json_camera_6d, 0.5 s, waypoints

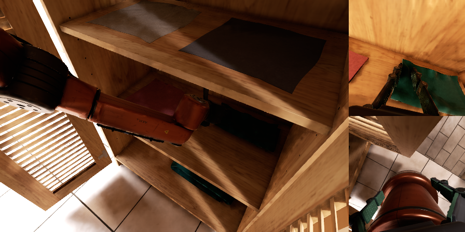R -47 463 293, 2 69 73, 17 71 -68, 138. L 181 -24 741, 51 -4 86, 81 34 -47, 31. Camera 550, -2 -69 -73
{"right": {"position": [-0.047, 0.463, 0.293], "rotation": [0.986, -0.133, 0.104, 0.168, 0.714, -0.679], "gripper": 0.138}, "left": {"position": [0.181, -0.024, 0.741], "rotation": [0.278, -0.938, -0.206, 0.813, 0.344, -0.470], "gripper": 0.031}}

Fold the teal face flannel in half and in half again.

{"right": {"position": [-0.046, 0.463, 0.293], "rotation": [0.986, -0.133, 0.104, 0.168, 0.714, -0.679], "gripper": 0.138}, "left": {"position": [0.179, -0.022, 0.743], "rotation": [0.288, -0.937, -0.198, 0.812, 0.349, -0.468], "gripper": 0.009}}
